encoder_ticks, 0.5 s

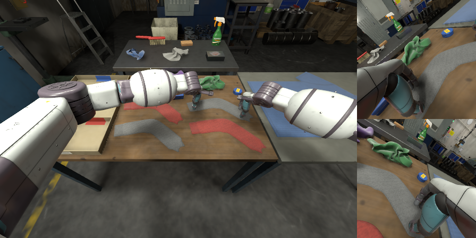R joints 82 63 -73 104 38 -62 67, 751 -376 824, 0 0 -100, 97 -26 0, 44, tips 22 26 153, 30 90 155, 6 90 155. L joints 98 19 -91 85 41 -61 63, 815 -104 825, 0 0 -100, -97 26 0, 44, tips 22 -25 154, 30 -90 155, 6 -91 155. Torso joints 455. Base. Head 0 50. Camera 205 0 1408, 64 0 -77, 0 -100 0
2983,2762,1215,3232,2481,1337,2806,44,22,26,153,30,90,155,6,90,155,3165,2268,1012,3021,2519,1349,2764,44,22,-25,154,30,-90,155,6,-91,155,455,0,0,2048,2049,2621

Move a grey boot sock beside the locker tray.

2979,2761,1214,3228,2478,1341,2808,44,22,26,153,30,90,155,6,90,155,3161,2267,1012,3017,2515,1352,2764,44,22,-25,154,30,-90,155,6,-90,155,455,0,0,2048,2047,2620
